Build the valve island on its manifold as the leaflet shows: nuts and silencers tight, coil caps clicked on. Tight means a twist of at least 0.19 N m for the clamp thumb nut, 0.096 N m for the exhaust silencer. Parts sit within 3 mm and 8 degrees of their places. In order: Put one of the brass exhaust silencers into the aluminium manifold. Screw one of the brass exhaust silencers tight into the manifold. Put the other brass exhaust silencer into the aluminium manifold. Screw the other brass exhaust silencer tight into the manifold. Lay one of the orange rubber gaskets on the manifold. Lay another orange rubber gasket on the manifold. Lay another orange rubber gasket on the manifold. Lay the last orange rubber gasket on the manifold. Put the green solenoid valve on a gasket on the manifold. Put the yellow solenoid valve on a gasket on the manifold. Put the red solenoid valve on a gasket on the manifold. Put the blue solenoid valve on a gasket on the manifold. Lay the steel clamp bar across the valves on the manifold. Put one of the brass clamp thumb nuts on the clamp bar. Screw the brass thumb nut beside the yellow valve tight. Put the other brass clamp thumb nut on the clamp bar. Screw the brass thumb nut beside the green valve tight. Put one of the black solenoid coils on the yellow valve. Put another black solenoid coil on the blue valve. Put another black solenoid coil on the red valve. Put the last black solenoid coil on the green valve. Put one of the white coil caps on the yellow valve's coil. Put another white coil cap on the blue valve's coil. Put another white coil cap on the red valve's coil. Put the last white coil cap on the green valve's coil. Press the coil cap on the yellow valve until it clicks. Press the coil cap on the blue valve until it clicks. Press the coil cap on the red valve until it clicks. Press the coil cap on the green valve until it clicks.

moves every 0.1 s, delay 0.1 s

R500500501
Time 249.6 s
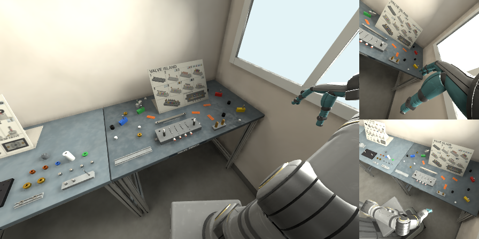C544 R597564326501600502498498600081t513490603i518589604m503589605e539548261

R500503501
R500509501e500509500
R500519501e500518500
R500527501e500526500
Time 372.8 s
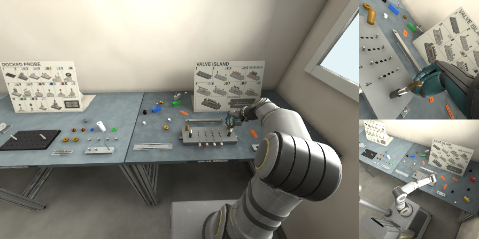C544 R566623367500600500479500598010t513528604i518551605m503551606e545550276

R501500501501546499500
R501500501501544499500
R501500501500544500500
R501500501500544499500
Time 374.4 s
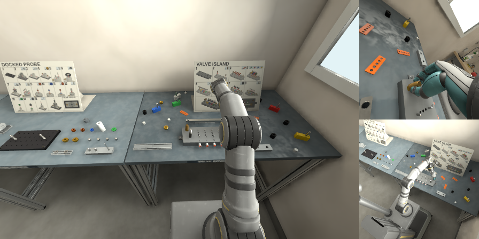C544 R567623366501600499571499430010t512526604i518549604m503549605e538565305

Rt501511497
Ri499495498
Rt500506498i499497499m500498499
Rt500501500i500499500m500499500
Rt500499500i500501500m500501500
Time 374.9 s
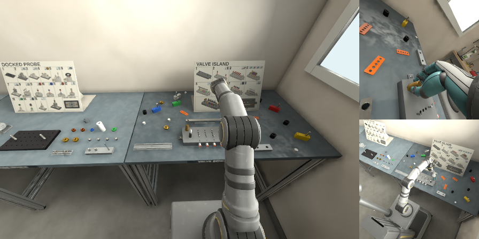C544 R567623366501600499571498429010t512526604i518549605m503549605e538566306

Rt500498500i500502500m500502500
R501500500t500498500i500503500m500503500
Rt500498500i500503500m500503500
Rt500493500i500508500m500509500
Rt500494500
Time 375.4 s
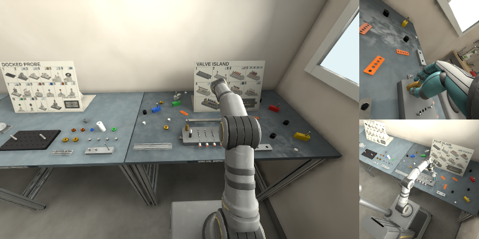C544 R567623366501600499571498430017t512523605i518553605m503552605e538566306

Rt500496500i500506500m500507500
hold
hold
hold
R500500500500490500500
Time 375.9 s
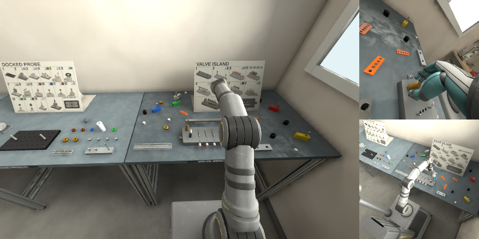C544 R567623366501600499571498430030t512518605i518560605m503560605e538566306

R500502501500468500500
R500503501500447501500
R500503500500434500500
R500503499500430500500
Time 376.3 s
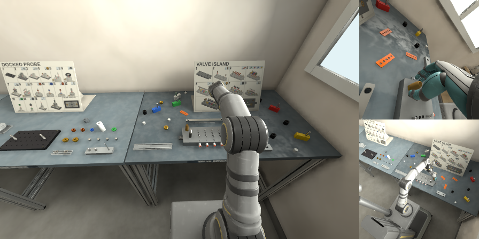C544 R567624366501600499592499461030t512518605i518560605m503560605e538561300

R499503499500429500500
R499504499500429500500
R499504500500429501500
R499504500501433501500
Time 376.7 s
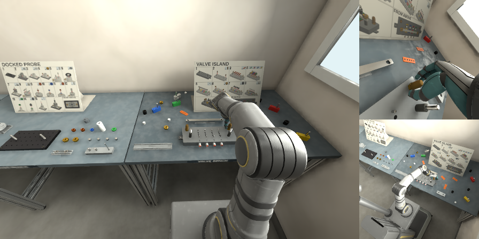C544 R567625367501600499591499541030t512518605i518560605m503560605e539551283

R500503500501443501500
R501502500501451500500
R501501501501457500500
R502501501501459500500
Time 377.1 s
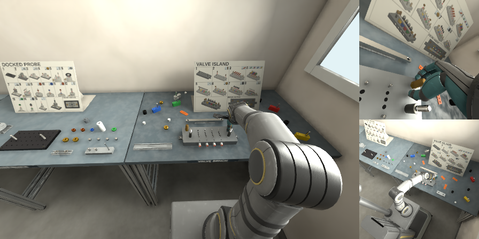C544 R566627367501600499546500589030t512518605i518560605m503560605e540549273

R502502501501460500500
R502502500501459500500
R500501501501466501500
R500500501501478501500
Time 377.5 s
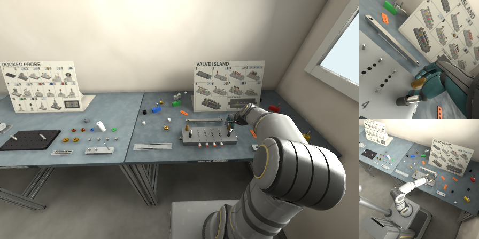C544 R566628367501600500501500600030t512518605i518560605m503560605e543549273

hold
hold
hold
R500500500500500500500
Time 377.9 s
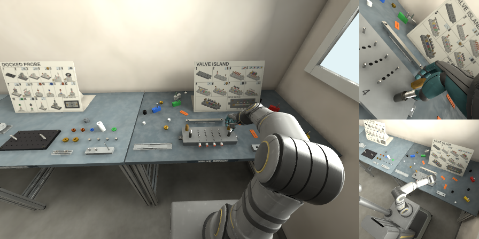C544 R566628367500600501488499599030t512518605i518560605m503560605e544550275

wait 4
R500500501
R500499502t500504500i500498500m500497500
Rt500507500i500496500m500495500
Rm500495500
Rt500506500i500496500m500495500
Rt500505500i500496500m500495500
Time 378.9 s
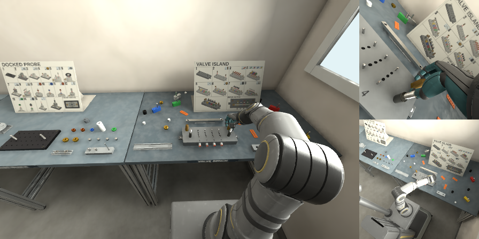C544 R566627368500600501488499599021t512523605i518557605m503556605e544550275

Rt500505500i500496500m500495500
Rt500500499i500496500m500495500
Rt500500499i500496500m500494500
R500500501500502500500t500502499i500499500m500499499
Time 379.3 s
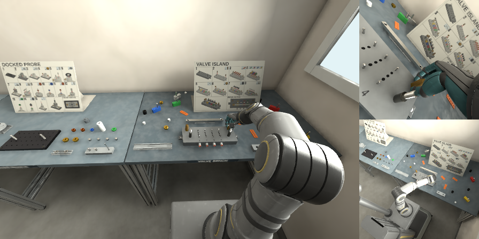C544 R566627368500600501488499599014t512526605i518553605m503551606e544550275

R500500500500513500500t502518495i499492497m501496498
R500500499500527500500t504531487i499484493m501492496
R500500500500537500500t506539478i498477488m501488493
R500500501500541500500t506537479
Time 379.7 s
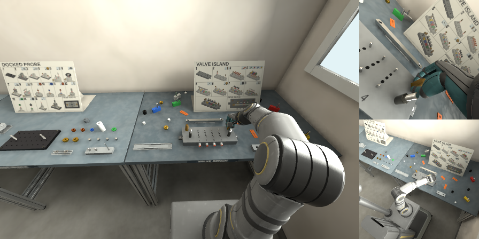C544 R566627368500600501500499600010t512528604i518551605m503549605e543549274

R500499502500541500500i497476488m501487493
R500499502500543500500m501486493
R501499502501549499500t510535480i496478489
R501499502501555499500
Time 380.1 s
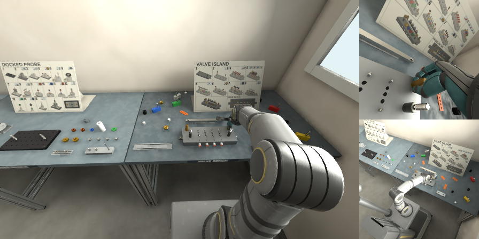C544 R566628367500600500546500589007t508530603i520549604m505551605e541549273

R502499502501560498500t513535479m499484491
R502499502501557499500
R501499501500541499500t514535479m498483491
Rt516536479i496481490
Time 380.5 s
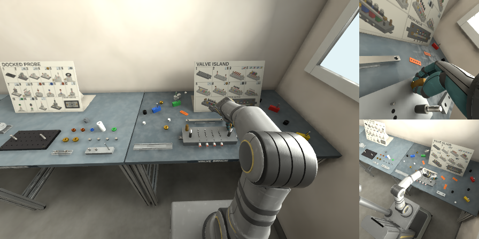C544 R567628367501600500590499544006t506530603i520548604m509551605e539551281

hold
Rt517536478i497480489m503490495
Ri496478488m503494497
Rt516535479
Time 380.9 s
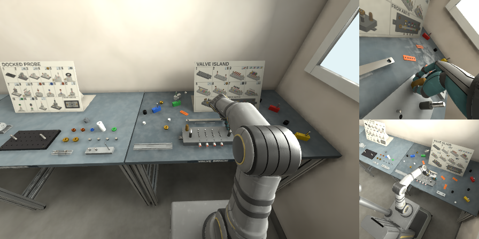C544 R567627367501600500597499526004t508531603i520550605m501545603e538552284

Rt507518493i498488495m501497499
R502499503t498500500i500499500m499500500
Rt498499500i500499500m499501500
Rt499499500i501500500m499502500
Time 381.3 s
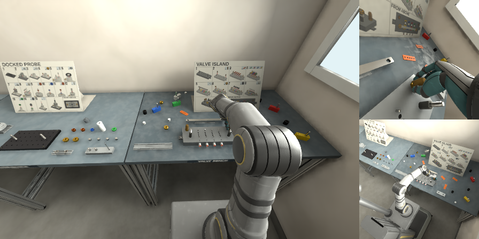C544 R567627367501600500597499526007t508529604i520551605m502545603e538552284

Rt500499500i500501500m499503500
Rt500498499i500503499m498505500
Rt503491499i499510500m498513501
Rt505489500m499516502
Rt505491501i498506501m502511502
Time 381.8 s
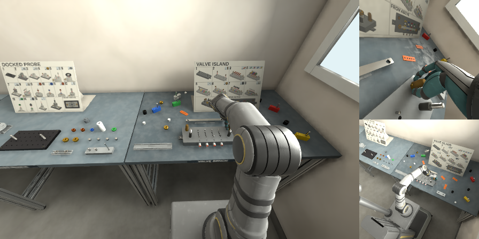C544 R567627367501600500597499526015t508525604i520555605m500550603e538552284

Rt503497500i498501500m502504501
Rt501501500m503500500
Rm502499500
R500500500500488500500
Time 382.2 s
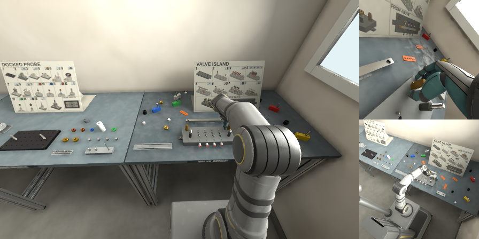C544 R567627367501600500597499526031t512517604i518560605m502560605e538552284

R500500500500469500500
R500500500500452500500
R500500499500444500500
R500500499501445501500
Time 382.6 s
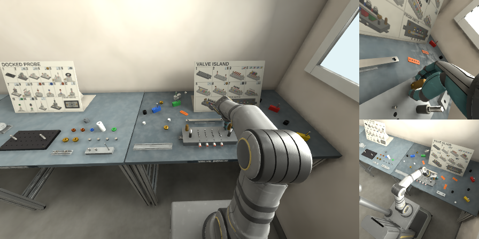C544 R567628367501600500586499551029t512518604i518560605m503560605e539550279

R500499500501450501500
R501499500501455500500
R502499501501465499500
R502499501501479499500
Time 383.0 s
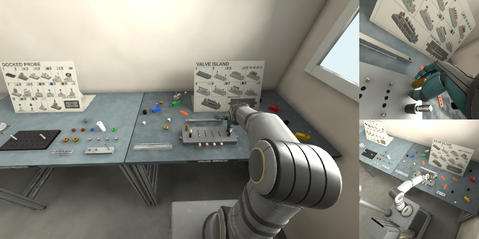C544 R566628368500600500542500591029t512518604i518560605m503560605e541549273

hold
hold
R500500500500499501500t500504500i500496500m500496500
hold
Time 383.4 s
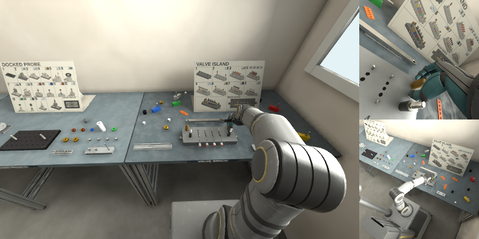C544 R566627368501600501524499597029t512519604i518560605m503560605e542549272

Ri500496500m500496500
R500500501500500500500t500503500i500496500m500496500
Rt500503500i500496500m500496500
Rt500503500i500496500m500496500
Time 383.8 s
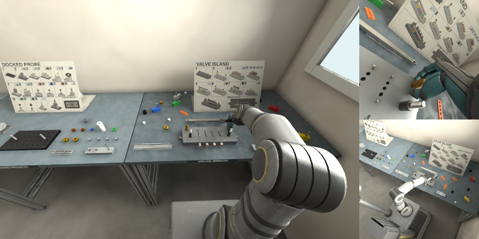C544 R566627368500600501524499597021t512522604i517556605m503555605e542549272

Rt500503500i500496500m500496500
Rt500501500i500496500m500496500
Rt500498500i500496500m500496500
Ri500501500m500495500
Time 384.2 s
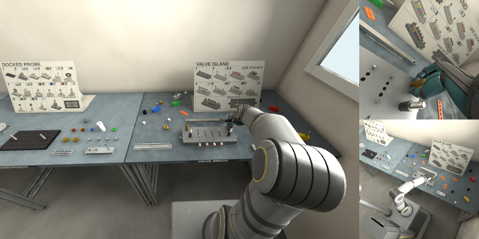C544 R566627368501600501524499597014t513524604i518551605m503550605e542549272

R500500500500507500500t501507498i500496498m500499499
R500500499499520500500t502522493i499487495m500494497
R500500499499532500500t503529488i499482492m501492495
R500500500500542500500i499481492m501490495
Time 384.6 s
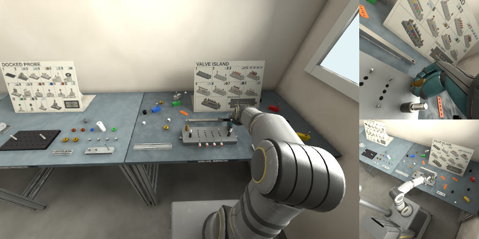C544 R566628368500600500535500593010t513528603i517550605m503550605e541549272

R502500501501549499500t504528487i499479490m501487494
R502499501501553499500t506530484i499477488m501485492
R503499500500554499500t508532483m500484492
R502499500500542499500t510533482m500484491
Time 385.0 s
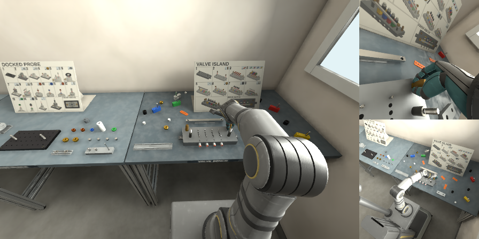C544 R567627368500600500579499561008t508528603i519546604m505551605e540550276

Rt512533482i497481490m499483491
Rt513532482m503487493
R502499499500503500500
Rt515532482m502485492
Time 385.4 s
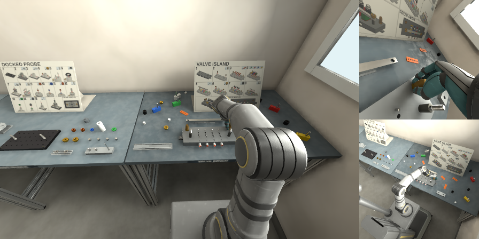C544 R567627367501600500593499536006t506529603i520545604m503550605e538551282

hold
hold
Rt510521492i496488494m497488495
Rt502504499i500498499m496496499
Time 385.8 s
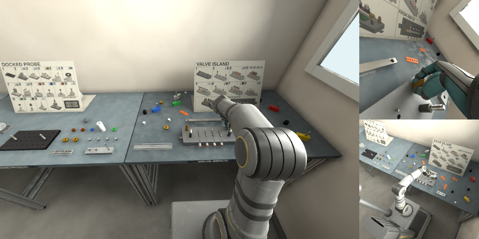C544 R567627368502600501593498536007t506529603i520545604m510552606e538551282

Rt501500500i501501500m497500500
Rt501500500i502502500m499501500
Rt501500499i501502500m499502499
Rt501499499i501503500m499502499
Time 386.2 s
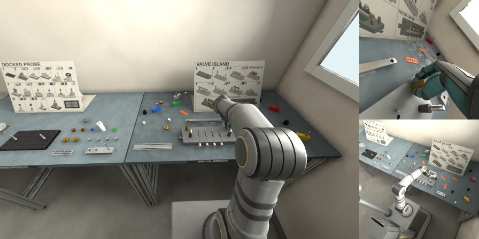C544 R567627368502600501593498536012t506526603i520547604m505554606e538551282

Rt503494500i501509501m499506500
Rt505491501i500513501m499506500
Rt506492502i497513501
Rt504496501i497506500
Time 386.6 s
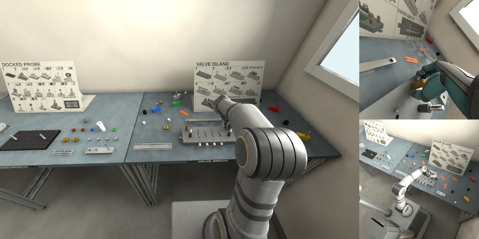C544 R567627367501600500593499536026t509520603i521557605m504559606e538551282

Ri497501500
Rt501501500
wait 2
R501491501
R501482501
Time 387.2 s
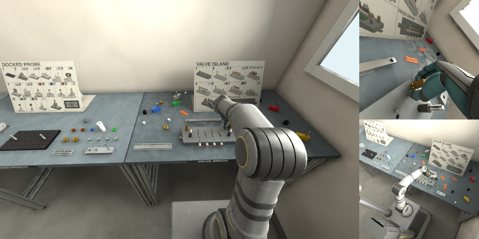C544 R567627367501600500593499536030t513518604i518560605m504560605e538551282

R502478501
R502481501
R502488500
hold
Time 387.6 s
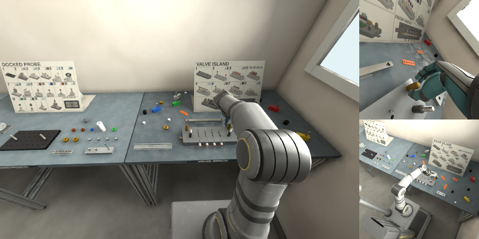C544 R567622368501600500593499536029t513518604i518560605m504560605e538551281

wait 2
R500500501
hold
Rt500499501i500501501m499499500
Rt500493502i499509502m500492495
Rt500483501i497519501m500479480
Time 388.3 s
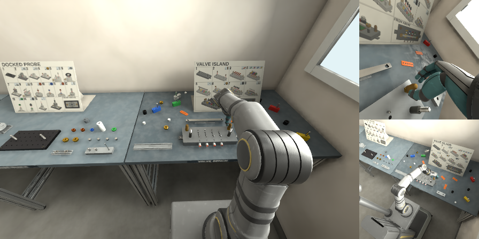C544 R567620368501600500593499536030t513518604i518560605m504560605e538551280

Rt500476499i496524498m501479468
Rt500477497i497520497m500486467
Ri497513497m500495476
Rm501499491
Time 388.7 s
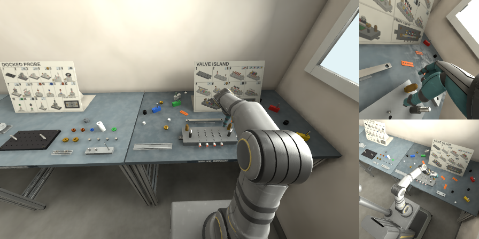C544 R567620368501600500593499536052t512497605i515584605m504538575e538551280

Rm501499495
Rm501500497
R494497504500498500500t500509500i499495501m500500497
R482492512500495500500t500513496i499490499
